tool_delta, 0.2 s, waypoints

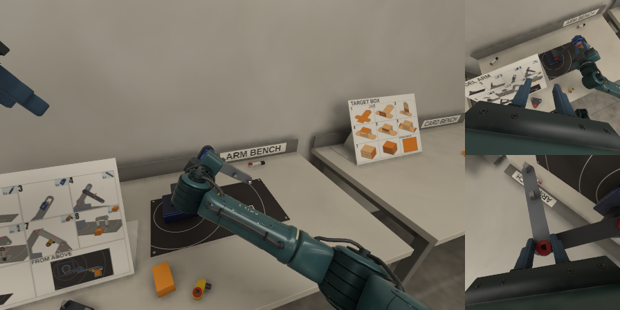R -61 324 515, 8 28 96, -59 79 -18, 32. L -289 83 291, 5 82 57, 95 14 -28, 43. Base. Head 0 30. Camera 545, 0 50 87, 100 0 0

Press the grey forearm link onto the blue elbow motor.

R497500505500500500468 L500500500 B500500500
